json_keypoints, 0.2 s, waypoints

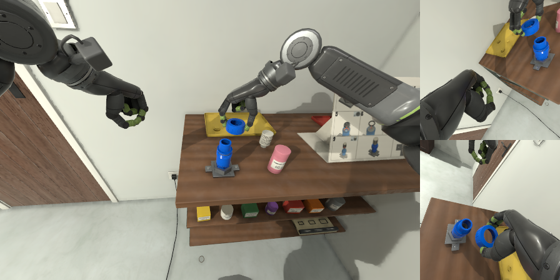R 579 -146 986, 0 0 -100, 52 85 0, 50, tips 15 14 124, 24 79 125, 7 79 125, -10 42 56, -22 42 50. L 549 130 1011, 0 0 -100, -87 50 0, 0, tips 17 -40 106, 19 -51 107, 7 -44 67, -10 -42 59, -21 -41 54. Base. Head -8 22. Camera 223 -12 1205, 79 -12 -61, -13 -99 3
{"right": {"points": [578.8, -145.8, 1106.3, 560.5, -175.9, 986.4, 597.2, -116.4, 986.3], "thumb": [14.9, 14.1, 124.3], "index": [24.3, 79.0, 125.2], "middle": [6.7, 78.8, 125.0], "ring": [-10.5, 42.3, 55.9], "little": [-22.0, 41.7, 50.4]}, "left": {"points": [549.5, 129.9, 1131.4, 540.6, 135.3, 1011.4, 558.0, 125.4, 1011.4], "thumb": [17.2, -40.0, 106.1], "index": [19.2, -50.9, 107.5], "middle": [6.6, -43.7, 66.6], "ring": [-9.6, -41.6, 59.3], "little": [-21.1, -40.6, 53.7]}, "base": [0.0, 0.0, 0.000], "head": [-0.132, 0.387]}

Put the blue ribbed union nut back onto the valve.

{"right": {"points": [562.8, -132.8, 1112.2, 552.0, -158.5, 992.3, 573.7, -107.6, 992.2], "thumb": [16.2, 37.8, 119.4], "index": [22.8, 66.4, 123.4], "middle": [6.5, 67.7, 122.3], "ring": [-10.7, 42.5, 55.7], "little": [-21.3, 40.8, 51.1]}, "left": {"points": [548.3, 130.0, 1133.7, 539.8, 135.3, 1013.7, 557.2, 125.4, 1013.7], "thumb": [17.4, -43.0, 104.3], "index": [19.4, -48.3, 106.1], "middle": [6.5, -43.7, 67.0], "ring": [-9.8, -41.1, 59.6], "little": [-20.7, -40.2, 53.7]}, "base": [0.4, 0.0, 0.000]}
